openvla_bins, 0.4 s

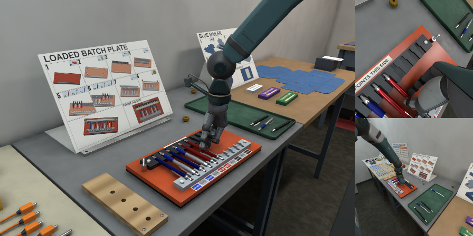R 79 81 820, -41 91 -8, 52 30 80, 0, tips 15 35 124, 16 57 126, 6 44 68. Base. Camera 460, 5 -90 -42

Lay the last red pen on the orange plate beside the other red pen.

128 128 128 128 128 128 25 128 121 129 127 136 128 128 128 129 128 128 128
